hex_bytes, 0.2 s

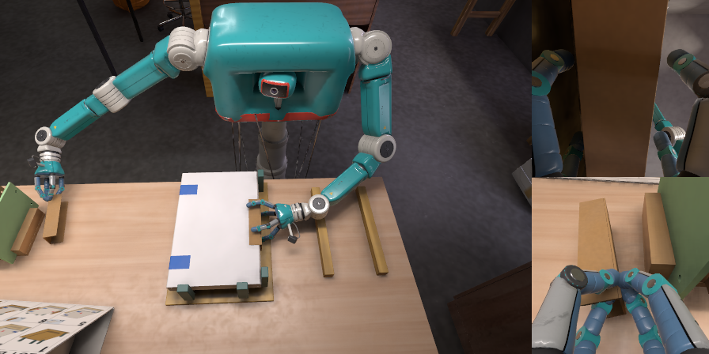R -724 900 525, 10 42 -90, -72 65 22, 2, tips 0 -9 120, 4 0 122, 0 6 122, -9 0 123. L -20 887 434, -97 15 -19, 4 -69 -72, 106, tips 0 60 123, 59 0 123, 0 -60 123, -60 0 123. Base. Camera 955, 2 82 57, 100 -2 0

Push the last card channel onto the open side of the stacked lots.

8077FB7FC800800800FFF8008008008008008008008008008008008008087FF7F380080080027C800800800800800800800800800800800800800800800
